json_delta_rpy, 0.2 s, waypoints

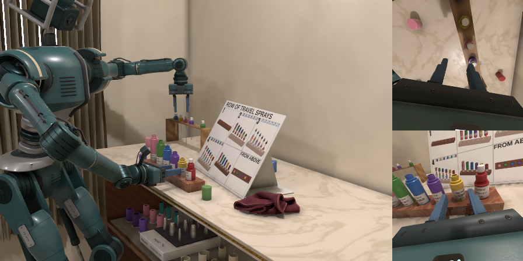R 451 60 60, 55 83 -8, 83 -55 1, 45. L 300 599 187, 2 -1 -100, 95 32 2, 44. Base. Camera 956 -1338 497, -28 94 -20, 96 29 0

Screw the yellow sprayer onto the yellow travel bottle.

{"right": {"position": {"x": 0.2, "y": 0.0, "z": -0.2}, "rotation": {"roll": 0.0, "pitch": 0.0, "yaw": -0.1}}, "left": {"position": {"x": -21.3, "y": 55.4, "z": -3.5}, "rotation": {"roll": 0.2, "pitch": 0.0, "yaw": 15.2}}, "base": {"forward": 0.1, "left": -0.2, "turn_left": 0.0}}
